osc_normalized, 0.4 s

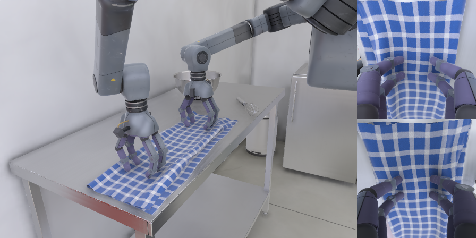R 532 -90 25, -1 0 -100, -100 0 1, 64, tips 22 -42 176, 22 41 176, -22 42 176, -22 -42 176. L 519 290 24, -1 1 -100, 100 0 -1, 59, tips 22 40 176, 22 -39 176, -22 -38 176, -22 39 176. Camera 16 858 453, 51 -78 -35, -85 -53 -4

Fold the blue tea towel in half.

[-0.001, -0.001, -0.018, 0.000, 0.000, 0.000, 0.15, 0.000, 0.000, 0.000, 0.000, 0.000, 0.000, 0.000, 0.000, 0.000, 0.000, 0.000, 0.000, 0.000, -0.001, -0.015, 0.000, 0.000, 0.000, 0.20, 0.000, 0.000, 0.000, 0.000, 0.000, 0.000, 0.000, 0.000, 0.000, 0.000, 0.000, 0.000]
